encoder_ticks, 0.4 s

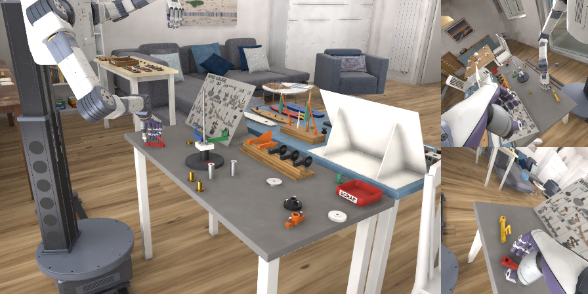R joints 31 25 -83 99 35 -43 5, 327 58 36, -7 2 -100, 32 95 0, 34, tips 15 23 124, 21 71 125, 4 71 125, -12 72 122, -28 74 109. L joints 89 83 -66 96 126 -94 -44, 421 400 513, -13 -5 -99, -38 93 0, 28, tips 15 -25 124, 21 -69 125, 4 -69 125, -13 -69 122, -28 -71 109. Torso joints 810. Base. Camera 584 -1531 598, 4 93 -36, 100 -4 0
2397,2332,1104,3178,2443,1555,2108,34,15,23,124,21,71,125,4,71,125,-12,72,122,-28,74,109,3065,2992,1295,3138,3482,976,1553,28,15,-25,124,21,-69,125,4,-69,125,-13,-69,122,-28,-71,109,810,0,0,2048

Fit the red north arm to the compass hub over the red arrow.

2387,2320,1098,3137,2441,1587,2094,34,15,22,124,21,71,125,4,72,125,-12,72,122,-28,74,109,3065,2992,1295,3138,3483,977,1553,28,14,-25,125,21,-68,125,4,-69,125,-13,-69,122,-28,-71,109,810,0,0,2048
